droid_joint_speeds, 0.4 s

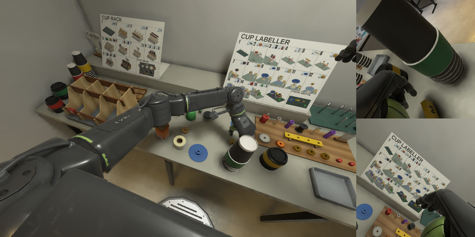R joints 93 47 -46 105 -109 112 -134, 475 -243 432, 0 0 -100, 100 0 0, 96, tips 15 -12 123, 21 106 124, 4 106 125, -13 107 122, -28 104 102. L joints 67 -2 -78 52 100 -71 -85, 473 -123 52, 11 -8 -99, 61 79 0, 36, tips 15 -11 125, 15 -83 125, 6 -43 74, -10 -40 66, -22 -39 60. Torso joints 419. Base. Head 20 52. Camera 94 24 601, 58 21 -79, 34 -94 0

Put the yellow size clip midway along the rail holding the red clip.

[0.00, 0.00, 0.00, 0.00, 0.00, 0.00, 0.00, 0.00, 0.000, 0.000, 0.000, 0.000, 0.000, 0.000, 0.000, 0.000, 0.000, 0.000, 0.000, 0.000, 0.000, 0.000, 0.000, 0.03, 0.00, -0.10, -0.01, 0.09, 0.06, -0.02, 0.62, 0.000, 0.000, 0.000, 0.000, 0.000, 0.000, 0.000, 0.000, 0.000, 0.000, 0.000, 0.000, 0.000, 0.000, 0.000, -0.001, 0.000, 0.000, 0.000, 0.00, 0.00]
